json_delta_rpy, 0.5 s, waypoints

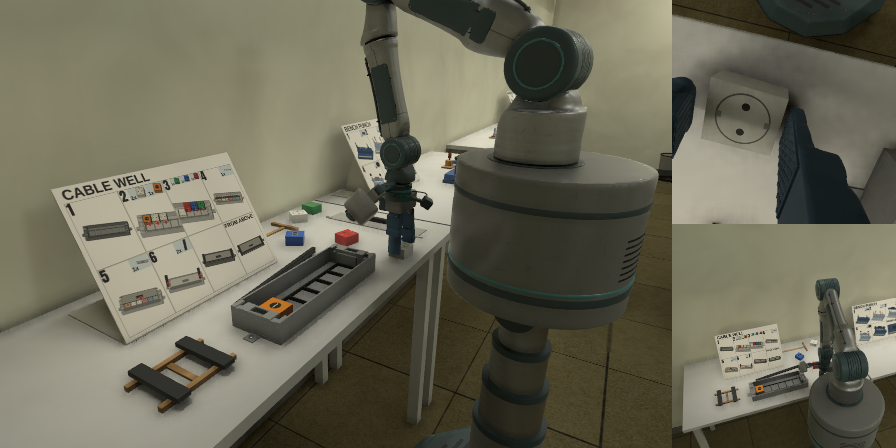R 336 25 28, 1 0 -100, -15 99 0, 61. Base. Camera -299 871 469, 67 -66 -34, -70 -71 0

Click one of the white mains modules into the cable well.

{"arm": {"position": {"x": -0.1, "y": -1.7, "z": -2.8}, "grip": 0.40}, "base": {"forward": 0.1, "left": -0.2, "turn_left": 0.0}}
